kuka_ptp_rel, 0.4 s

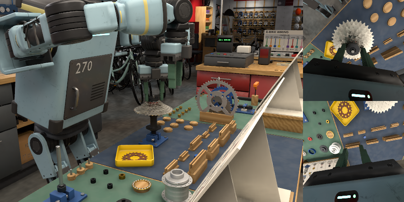R joints 115 26 -91 88 -79 95 -117, 498 -116 273, 0 0 -100, 0 100 0, 35. L joints 106 20 -93 115 92 -87 43, 354 29 178, 0 0 -100, 79 62 1, 46. Torso joints 493. Camera 833 -931 451, -44 86 -26, 89 45 0

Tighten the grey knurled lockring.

R: PTP_REL {A1 0.08, A2 0.01, A3 0.04, A4 0.03, A5 0.01, A6 0.04, A7 0.02}
R: GRIP(44.8)
L: PTP_REL {A1 0.57, A2 -0.03, A3 -0.51, A4 -0.15, A5 0.56, A6 0.51, A7 46.19}
